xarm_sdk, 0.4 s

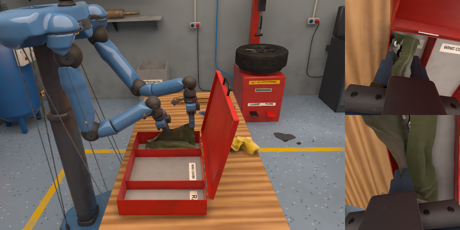R 456 -50 111, 24 37 -90, 0 -92 -38, 2. L 590 -42 147, 5 -10 -99, 0 -99 10, 36. Base. Camera 547 -1281 834, -4 89 -45, 100 3 -4
right.set_servo_cartesian([456.0, -50.2, 110.8, -156.8, -13.0, -5.7])
right.set_gripper_position(19)
left.set_servo_cartesian([589.6, -42.0, 146.5, 174.0, -2.8, 0.0])
left.set_gripper_position(325)
base.move(0.0, 0.0, 0.0)

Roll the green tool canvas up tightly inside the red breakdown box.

right.set_servo_cartesian([455.9, -49.8, 111.0, -156.9, -13.0, -5.7])
right.set_gripper_position(46)
left.set_servo_cartesian([587.8, -22.7, 134.0, 166.7, -1.6, 0.3])
left.set_gripper_position(444)
